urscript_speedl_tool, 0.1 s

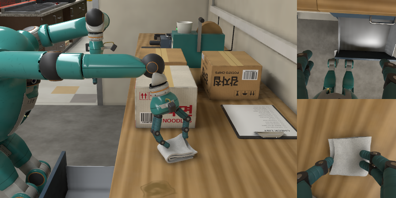R 83 472 932, 30 95 -11, -90 24 -36, 50, tips 0 -34 145, 12 33 146, -12 33 147. L -209 393 1346, 0 100 0, 0 0 -100, 126, tips 0 75 145, 12 -74 147, -12 -74 147. Camera 1387, 0 35 94, 100 0 0

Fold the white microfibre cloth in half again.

speedl(in_tool([0.034, -0.048, -0.140, 0.17, 0.11, 0.01]), a=5) # right
rq_move(152) # right
set_thumb([0.000, 0.000, 0.000]) # right
set_index([0.000, 0.000, 0.000]) # right
set_middle([0.000, 0.000, 0.000]) # right
speedl(in_tool([0.000, 0.000, 0.000, 0.00, 0.00, 0.00]), a=5) # left
rq_move(0) # left
set_thumb([0.000, 0.000, 0.000]) # left
set_index([0.000, 0.000, 0.000]) # left
set_middle([0.000, 0.000, 0.000]) # left
